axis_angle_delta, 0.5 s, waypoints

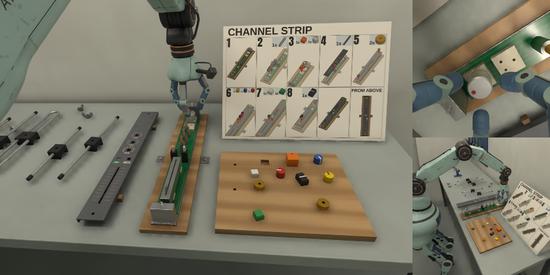R 594 90 53, -2 -4 -100, -69 72 -2, 41, tips 0 -29 147, 24 14 146, -25 14 146. Base. Camera -8 -226 404, 76 34 -56, 38 -92 -5

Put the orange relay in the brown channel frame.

position: -5.8 -6.3 2.3; rotation: 0.18 -0.12 -0.98 6.7; gripper: 4.1; thumb: 0.0 0.0 0.0; index: 0.0 0.0 0.0; middle: 0.0 0.0 0.0
base: -0.1 0.0 0.0
